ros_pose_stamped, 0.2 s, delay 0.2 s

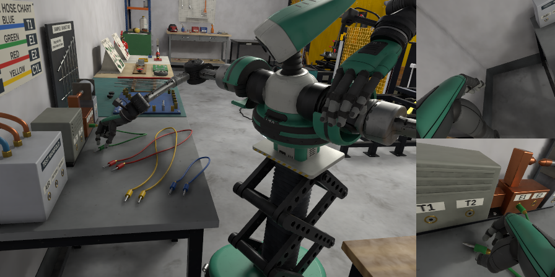R 547 -490 26, 42 14 -90, 41 -91 5, 13, tips 15 27 125, 15 67 125, 6 43 74, -10 40 66, -21 39 59. L 338 351 362, 0 0 -100, -100 0 0, 96, tips 15 12 123, 21 -106 124, 4 -106 125, -13 -107 122, -28 -104 102. Base. Camera 880 645 520, -56 -74 -38, -81 58 5
right_pose: {position: {x: 0.5471, y: -0.4902, z: 0.0262}, orientation: {x: -0.951, y: -0.210, z: -0.226, w: 0.025}}
right_gripper: {position: 0.0130}
right_thumb: {thumb_x: 0.0153, thumb_y: 0.0271, thumb_z: 0.1246}
right_index: {index_x: 0.0155, index_y: 0.0667, index_z: 0.1254}
right_middle: {middle_x: 0.0061, middle_y: 0.0434, middle_z: 0.0745}
right_ring: {ring_x: -0.0099, ring_y: 0.0402, ring_z: 0.0657}
right_little: {little_x: -0.0211, little_y: 0.0391, little_z: 0.0595}
left_pose: {position: {x: 0.3383, y: 0.3511, z: 0.3624}, orientation: {x: 0.707, y: -0.707, z: 0.000, w: 0.000}}
left_gripper: {position: 0.0960}
left_thumb: {thumb_x: 0.0150, thumb_y: 0.0120, thumb_z: 0.1231}
left_index: {index_x: 0.0211, index_y: -0.1057, index_z: 0.1242}
left_middle: {middle_x: 0.0040, middle_y: -0.1062, middle_z: 0.1253}
left_ring: {ring_x: -0.0126, ring_y: -0.1069, ring_z: 0.1215}
left_little: {little_x: -0.0281, little_y: -0.1044, little_z: 0.1022}
base: {forward: 0.0000, left: 0.0000, turn_left: 0.000}

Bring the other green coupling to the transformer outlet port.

right_pose: {position: {x: 0.5473, y: -0.4899, z: 0.0191}, orientation: {x: -0.951, y: -0.211, z: -0.226, w: 0.024}}
right_thumb: {thumb_x: 0.0156, thumb_y: 0.0276, thumb_z: 0.1246}
right_index: {index_x: 0.0153, index_y: 0.0670, index_z: 0.1254}
right_middle: {middle_x: 0.0061, middle_y: 0.0437, middle_z: 0.0746}
right_ring: {ring_x: -0.0100, ring_y: 0.0399, ring_z: 0.0652}
right_little: {little_x: -0.0207, little_y: 0.0391, little_z: 0.0591}
